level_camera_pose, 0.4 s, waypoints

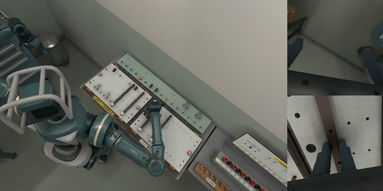R 138 1033 286, 2 100 -2, 75 -3 -66, 16. L -581 853 636, 0 100 0, -94 0 34, 110. Base. Camera 1047, 8 91 40, 100 -9 0
R534758322502600498575497434016 L355713409500600500406500534110 B500500500

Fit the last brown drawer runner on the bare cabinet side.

R534761322503600499575497434000
